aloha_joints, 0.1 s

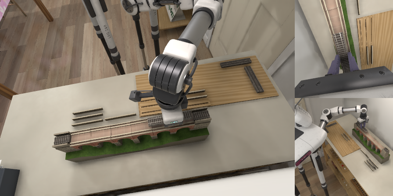R joints -23 109 87 81 72 96 54, 775 -190 187, 1 0 -100, -92 40 0, 25. Torso joints 580. Base. Camera 932 -302 670, -46 16 -87, 52 85 -12
[-0.404, 1.909, 1.514, 1.420, 1.250, 1.673, 0.940, 0.23, 0.580, 0.000, 0.000, 0.000]

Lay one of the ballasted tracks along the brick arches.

[-0.406, 1.902, 1.518, 1.429, 1.257, 1.662, 0.937, 0.19, 0.580, 0.000, 0.000, 0.000]
